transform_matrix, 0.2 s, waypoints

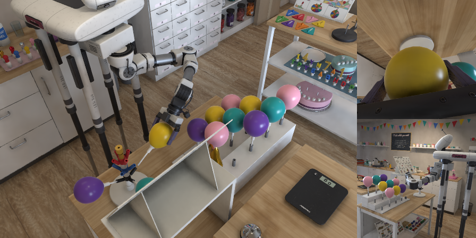R 558 -115 981, -9 -67 -74, 99 -14 0, 106. Base. Camera 1250 -767 2004, -47 54 -70, 78 63 -5
matrix: 0.105 0.990 -0.095 0.558 0.731 -0.141 -0.668 -0.115 -0.674 0.001 -0.738 0.981; gripper: 0.106
base: 0.000 0.000 0.000

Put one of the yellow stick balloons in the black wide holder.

matrix: 0.105 0.990 -0.095 0.557 0.731 -0.142 -0.667 -0.123 -0.674 0.001 -0.739 0.977; gripper: 0.101
